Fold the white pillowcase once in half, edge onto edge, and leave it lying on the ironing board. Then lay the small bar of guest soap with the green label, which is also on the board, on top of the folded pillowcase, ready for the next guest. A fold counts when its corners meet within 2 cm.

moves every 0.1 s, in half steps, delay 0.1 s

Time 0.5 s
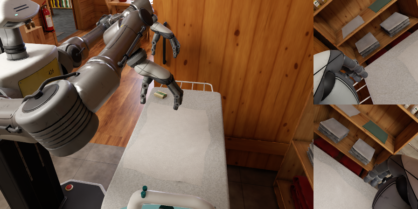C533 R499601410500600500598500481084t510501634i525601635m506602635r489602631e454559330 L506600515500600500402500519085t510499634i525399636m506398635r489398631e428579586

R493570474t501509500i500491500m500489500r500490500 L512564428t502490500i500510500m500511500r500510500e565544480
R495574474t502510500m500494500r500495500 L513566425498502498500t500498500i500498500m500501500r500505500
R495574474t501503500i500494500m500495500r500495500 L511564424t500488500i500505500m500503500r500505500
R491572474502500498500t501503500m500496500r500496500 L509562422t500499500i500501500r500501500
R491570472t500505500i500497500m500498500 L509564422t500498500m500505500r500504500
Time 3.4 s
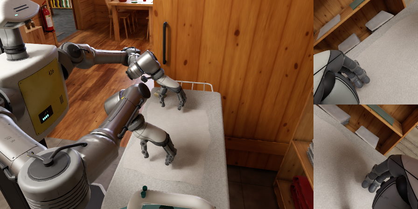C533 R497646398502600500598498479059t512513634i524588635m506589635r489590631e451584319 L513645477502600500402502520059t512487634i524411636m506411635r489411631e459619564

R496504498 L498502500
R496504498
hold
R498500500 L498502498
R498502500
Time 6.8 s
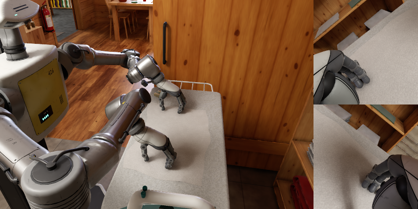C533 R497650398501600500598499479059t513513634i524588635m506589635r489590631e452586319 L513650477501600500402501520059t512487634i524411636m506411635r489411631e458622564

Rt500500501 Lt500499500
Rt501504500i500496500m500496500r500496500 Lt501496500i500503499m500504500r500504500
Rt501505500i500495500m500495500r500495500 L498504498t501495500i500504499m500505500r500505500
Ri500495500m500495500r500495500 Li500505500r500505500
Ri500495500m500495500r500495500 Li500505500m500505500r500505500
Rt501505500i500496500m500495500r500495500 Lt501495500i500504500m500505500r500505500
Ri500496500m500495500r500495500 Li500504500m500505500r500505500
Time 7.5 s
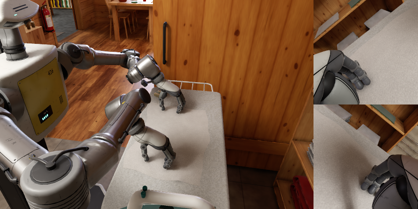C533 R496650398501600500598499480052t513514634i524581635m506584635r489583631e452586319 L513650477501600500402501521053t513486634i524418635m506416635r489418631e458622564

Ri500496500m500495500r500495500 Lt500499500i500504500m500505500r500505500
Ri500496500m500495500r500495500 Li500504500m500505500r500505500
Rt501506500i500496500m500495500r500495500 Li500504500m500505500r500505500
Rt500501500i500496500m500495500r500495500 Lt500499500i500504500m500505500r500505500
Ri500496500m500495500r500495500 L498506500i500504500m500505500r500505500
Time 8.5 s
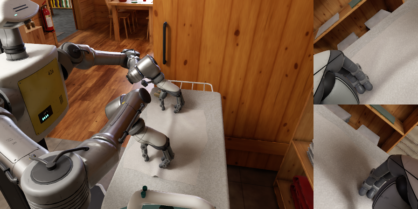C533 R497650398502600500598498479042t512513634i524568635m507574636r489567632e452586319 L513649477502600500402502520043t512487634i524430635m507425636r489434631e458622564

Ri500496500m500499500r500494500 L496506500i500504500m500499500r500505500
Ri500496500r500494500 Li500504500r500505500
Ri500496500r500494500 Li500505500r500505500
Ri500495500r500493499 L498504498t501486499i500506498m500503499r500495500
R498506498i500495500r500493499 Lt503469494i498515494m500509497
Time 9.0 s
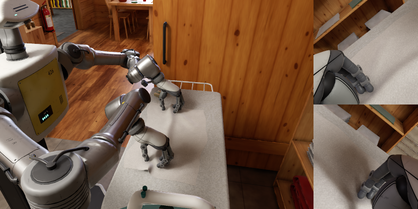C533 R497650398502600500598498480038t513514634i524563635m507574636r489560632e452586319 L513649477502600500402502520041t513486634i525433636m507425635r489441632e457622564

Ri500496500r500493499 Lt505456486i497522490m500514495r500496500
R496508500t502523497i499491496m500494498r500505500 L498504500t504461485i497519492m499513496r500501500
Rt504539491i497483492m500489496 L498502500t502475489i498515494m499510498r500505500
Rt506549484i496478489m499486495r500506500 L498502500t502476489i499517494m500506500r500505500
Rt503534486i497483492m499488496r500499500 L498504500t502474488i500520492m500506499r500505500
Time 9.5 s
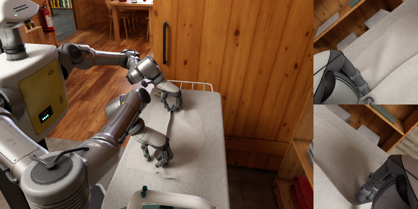C533 R497650398502600500598498480005t517537631i523551632m507565633r489559631e452587319 L513650477502600500402502520000t518458630i522445632m506440631r489439632e457622564

Rt503529487i496482492m500491498r500496500 L498506498t503473487i497521491m500508498r500506500
R498504498t503529486i496479491m500491498r500495500 Lt503470485i495522490m500510497r500507499
R496506498t503531486i494478490m500491498r500495500 Lt503469485i495523490r500507499
R496508498t504533484i493478488m499490497r500495500 Lt504468484i495523489m499510496
Rt504534484i493478488m499489497 Lt504466483i494524488m499510496r500504499
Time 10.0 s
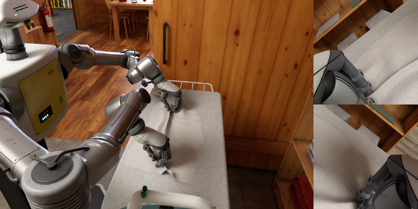C533 R497650399502600500598498480000t517539632i525551635m507559633r489553632e452587319 L513650477502600500402502520000t517460631i524448635m507443633r489445632e457622564

Rt504535483m499488496 Lt504465483m499511496
Rt504535483 Lt504465483i493524487
Rt504536482m500488495 Lt504464482m499511495
Rt504536482 Lt504464482m499512495
R494500496t504536482m500488495 L494500500t504464482
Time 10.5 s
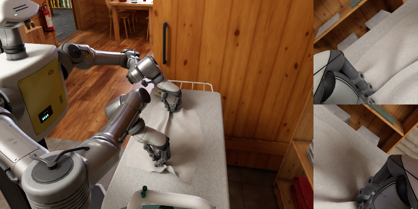C533 R497650399502600500598498480000t517539632i525551635m506557634r489551631e452586319 L513650477502600500402502520000t517460632i525447635m507444634r489446632e458622564

R492482496t504536482m499488495 L492482500t504464482m498512494
R490456498500500502500t504536481m499487494 L492456500500500502500t505463482m498513494
R486430500500500504500t505537481 L488430502500500504500t505463481
R484420499500502508500t505537482 L484420503502500506500t505463481
R482418499502502510500t505537482 L482416505502500510500t505463481m496514493
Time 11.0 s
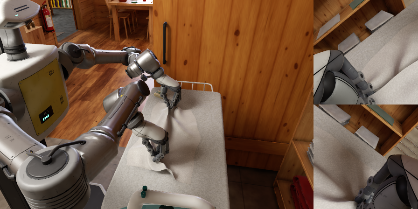C533 R495639398500600500598500480000t517540632i526551635m508557635r489551632e451578319 L511639478500600500402500520000t517459632i526447635m510443636r489446632e461614564

R482418501502500512500t505537481 L484416505502500512500t505463481
R482418501502500514500t505537480m497487493 L482416505502500514500t505463481
R482418501502500514500t505537480 L480418505504500514500t505462480
R478420501502500514500t505537480m498486493 L480418503504500512500t505462480e516422495
R480428501502500512500t505537480 L482424503502500512500t505463480e508416500
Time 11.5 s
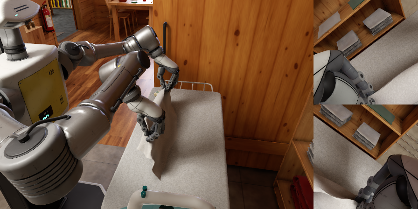C533 R490619399490599502597511479000t517540633i526551635m506557635r489551632e449568319 L507619479490599502403490520000t517459632i526447636m510443636r489446632e465601563

R484440501502500508500t505537480e498484502 L484436503500500510500t505463480e502432500
R488460500500500506500t505537480e498484504 L488458502500500506500t505463480e502456502
R494484500t505537480 L494482502t505463480e500482498
Rt505537480 L498494500500500502500t505463480e502494498
Rt505537480 Lt505463480e502498498
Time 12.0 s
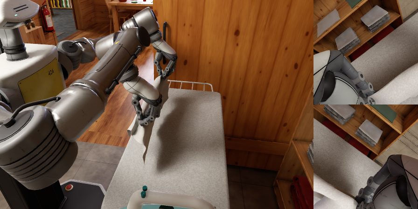C533 R487606400483598503596518479000t517540633i526551635m509556635r489551632e448562320 L503606480483599503404483520000t517459632i526447636m510443636r489446632e465585564

R496500498t505537480 Lt505463480
Rt505537480 Lt505463480
Rt505537480 Lt505463480
Rt505537480 Lt505463480
Rt505537480 Lt505463480
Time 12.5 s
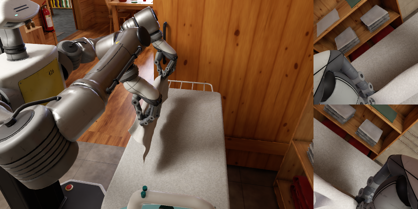C533 R487606400483598503596518479000t517540633i526551635m509556635r489551632e448562320 L503606480483598503404482520000t517459632i526447636m510443636r489446632e465585564

Rt505537480 Lt505463480
Rt505537480 Lt505463480
Rt505537480 Lt505463480
Rt505537480 Lt505463480
Rt505537480 Lt505463480
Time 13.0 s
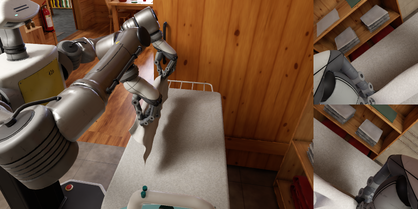C533 R487606400483598503596518479000t517540633i526551635m509556635r489551632e448562320 L503606480483598503404482520000t517459632i526447636m510443636r489446632e465585564

Rt505537480 Lt505463480
Rt505537480 Lt505463480
Rt505537480 Lt505463480
Rt505537480 Lt505463480
Rt505537480 Lt505463480
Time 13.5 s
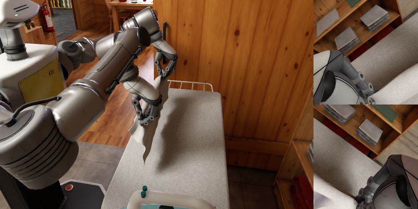C533 R487606400483598503596518479000t517540633i526551635m509556635r489551632e448562320 L503606480483598503404482520000t517459632i526447636m510443636r489446632e465585564

Rt505537480 Lt505463480
Rt505537480 Lt505463480
Rt505537480 Lt505463480
Rt505537480 Lt505463480
Rt505537480 Lt505463480
Rt505537480 Lt505463480
Rt505537480 Lt505463480
R500502498t505537480 L500502500t505463480
R516516495502500502500t505537480 L516516495500500502500t505463480
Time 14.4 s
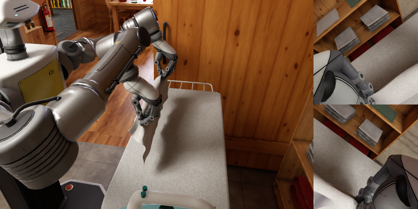C533 R487606400483598503596518479000t517540633i526551635m509556635r489551632e448562320 L504606480483598503404482520000t517459632i526447636m510443636r489446632e465585564

R536532491502500504500t505537480 L536532493502500504500t505463480
R550542488502500504500t505537480 L548540488502500504500t505463480
R554546486502500506500t505537480 L552542488502500504500t505463480
R552544486502500506500t505537480 L552542488502500506500t505463480
R554540486500500506500t505537480 L554542486500500506500t505463480
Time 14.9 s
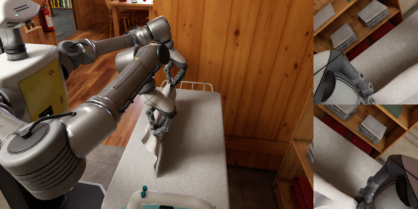C533 R499617397477597505595523480000t517540633i526551635m509556635r489551632e451570320 L516617477477597505405477520000t517459632i526447636m510443636r489446632e471592558

R554540486500500506500t505537480 L556540486500500506500t505463480
R556542488502500506500t505537480 L556540488502500506500t505463480
R558542486502500506500t505537480 L556540488502500506500t505463480
R555542484502500508500t505537480 L556540486502498506500t505463480
R556542486502500508500t505537480 L554540486502498508500t505463480
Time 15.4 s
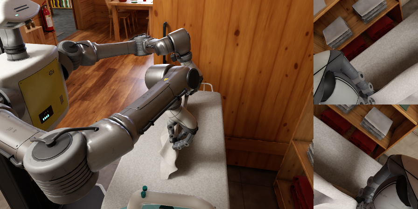C533 R515628394469595506593531480000t517540633i526551635m509556635r489551632e455578325 L532629474469595507407469519000t517459632i526447636m510443636r489446632e478599548

R554542486502500506500t505537480 L554540488502500506500t505463480
R554542486502500506500t505537480 L554540488500500506500t505463480
R554542486502500506500t505537480 L552540488500500506500t505463480
R554544486502500508500t505537480 L552540488502500506500t505463480
R550544486502500506500t505537480 L552540488502500506500t505463480
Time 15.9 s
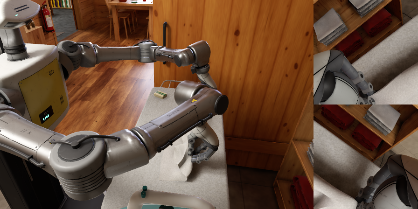C533 R530640391461592508590540482000t517540633i526551635m509557635r489551632e461585333 L546640471461592508410460519000t517459632i526446636m510443636r489446632e484603537

R542538489500500504500t505537480 L544532491502500504500t505463480
R530526491500500502500t505537480 L530524493502500502500t505463480
R514512496t505537480 L516510495t505463480
Rt505537480 Lt505463480
Rt505537480 Lt505463480
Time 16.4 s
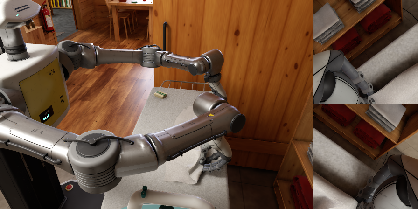C533 R537646389459591509589542482000t517540633i526551635m509556635r489551632e464589338 L554646469459591509411458519000t517459632i526446636m510443636r489446632e487605529

R498500498500500500500t505537480 Lt505463480
R500500498t505537480 L498500500t505463480
Rt505537480 Lt505463480
Rt505537480 Lt505463480
Rt504534484i493480489m496488494r500502500 Lt504466484i493523488m496513493r500501499
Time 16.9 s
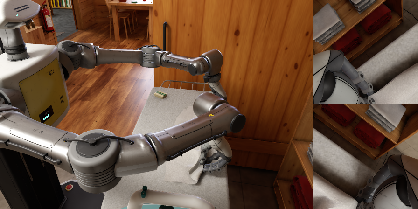C533 R537646389458590509589543482000t517540633i526551635m509556635r489551632e464589338 L554646469459591509411458519000t517459632i526446636m510443636r489446632e487605529

R498498498t502520493i497495497m497497497r500508500 Lt502480492i497508496m497505496r500495500
R500498498t499500500i500511501m499508499r500518502 L500498500t499501500i499492499m497493498r500489500
Rt498491502i499512500m501513500r500513500 L502498498t498510502i499491499m498488499r500486499
R500498500t498488502i499515499m500512500r500509499 Lt498513503i499486499m498489500r500488499
R500498500i500510500m500507501r500505499 L500496498t498510502r500494499
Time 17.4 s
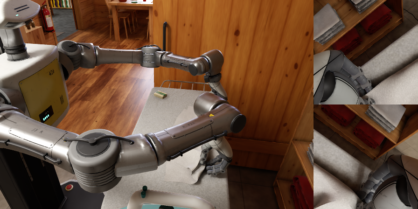C533 R538646389458590509589543482012t516537634i525563635m507567635r489566632e464589339 L555646469459591509411458519011t516463633i525438635m507433635r489433632e487605529

R504496498t500497500m500501500 L504496498t499503500i500495500m500499500r500498500
R512494496i501500500 L512494498
R520486495500500498500i500499500m500499500 L518486495
R524468495498500494500 L524470493498500496500
R516452495498502490500 L518454493498500490500
